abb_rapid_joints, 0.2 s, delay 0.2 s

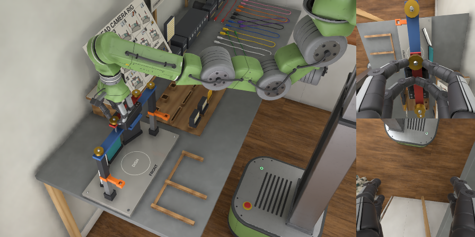R joints 89 -36 13 130 129 136 30, 84 -368 70, 0 0 -100, 98 17 0, 126, tips 18 -74 147, 18 74 147, -18 74 147, -18 -74 147. L joints 30 41 52 19 120 148 -97, 576 485 322, 0 0 -100, 99 -11 0, 21, tips 18 18 146, 18 -19 146, -18 -5 141, -18 5 141. Torso joints 734. Base. Camera 83 1096 1133, 29 -61 -73, -90 -43 0
T_ROB_R: MoveAbsJ [88.8,-36.2,13.3,129.6,128.9,135.8,30.3], vmax, fine, tool0;
T_ROB_R: g_MoveTo 126.1;
T_ROB_R: Set_thumb [18.4,-73.9,146.7];
T_ROB_R: Set_index [18.4,73.7,146.7];
T_ROB_R: Set_middle [-18.4,73.7,146.7];
T_ROB_R: Set_ring [-18.4,-73.7,146.7];
T_ROB_L: MoveAbsJ [30.2,41.0,52.3,19.4,119.9,148.2,-96.6], vmax, fine, tool0;
T_ROB_L: g_MoveTo 21.3;
T_ROB_L: Set_thumb [18.2,18.2,146.1];
T_ROB_L: Set_index [18.4,-19.2,146.1];
T_ROB_L: Set_middle [-18.4,-5.4,141.5];
T_ROB_L: Set_ring [-18.4,5.0,141.3];
Set_torso [734.2];
Set_base [0.0,0.0,0.0];

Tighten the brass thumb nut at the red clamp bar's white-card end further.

T_ROB_R: MoveAbsJ [88.8,-36.2,13.3,129.6,128.9,135.8,30.2], vmax, fine, tool0;
T_ROB_R: Set_middle [-18.4,73.6,146.7];
T_ROB_R: Set_ring [-18.4,-73.6,146.7];
T_ROB_L: MoveAbsJ [30.4,40.8,53.6,18.0,120.4,147.6,-101.2], vmax, fine, tool0;
T_ROB_L: g_MoveTo 6.3;
T_ROB_L: Set_thumb [18.0,-5.2,135.5];
T_ROB_L: Set_index [18.4,14.6,129.3];
T_ROB_L: Set_middle [-18.4,11.9,132.0];
T_ROB_L: Set_ring [-18.4,-11.7,132.3];
Set_base [-0.1,0.1,0.0];
